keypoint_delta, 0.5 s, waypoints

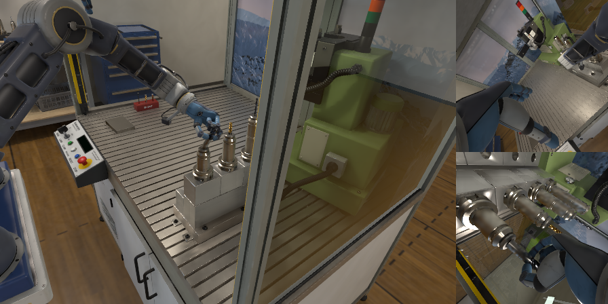R -15 395 686, 30 37 -88, 90 20 39, 6, tips 13 24 91, 16 47 92, 6 38 53, -9 36 47. L -414 117 839, 0 100 0, -80 0 -60, 81, tips 13 10 103, 18 -89 104, 3 -89 105, -11 -90 102. Camera 755, 4 54 84, 100 -7 0

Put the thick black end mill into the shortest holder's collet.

R491506505513487499504482494t501503498i501492495m500500500r500499501 L500500500500500500500500500
